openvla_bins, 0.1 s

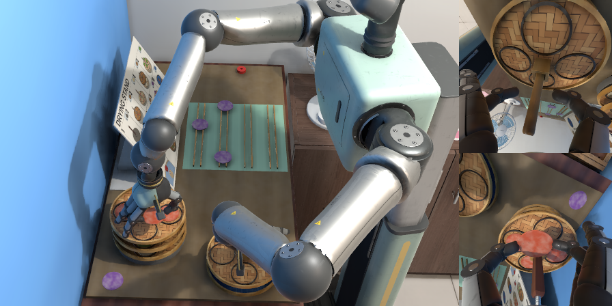R -190 160 1470, -4 66 75, -91 28 -30, 50, tips 0 -35 132, 23 82 143, 0 33 133, -23 87 141. L 44 226 1503, 18 26 95, -98 1 19, 50, tips 0 35 130, 23 -98 133, 0 -33 132, -23 -103 129. Camera 1332, 2 -71 -71

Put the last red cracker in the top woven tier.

122 135 134 128 131 129 72 128 128 128 128 128 128 128 128 128 128 128 128 128 128 128 128 128 128 102 128 128 128 128 128 128 128 128 128 128 128 128
